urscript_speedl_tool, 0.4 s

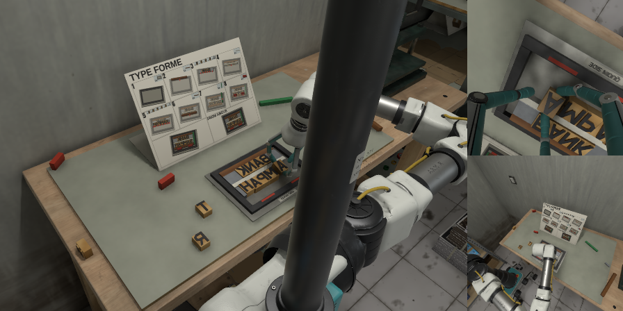R 195 802 859, -7 96 26, -78 11 -61, 41, tips 0 -26 200, 24 13 200, -24 14 200. Base. Camera 854, 4 67 74, 100 -5 0

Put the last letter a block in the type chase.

speedl(in_tool([-0.001, 0.011, 0.006, 0.00, 0.00, 0.00]), a=5)
rq_move(217)
set_thumb([0.000, 0.000, 0.000])
set_index([0.000, -0.002, -0.002])
set_middle([0.001, -0.002, -0.003])
set_base([0.000, 0.000, 0.000])
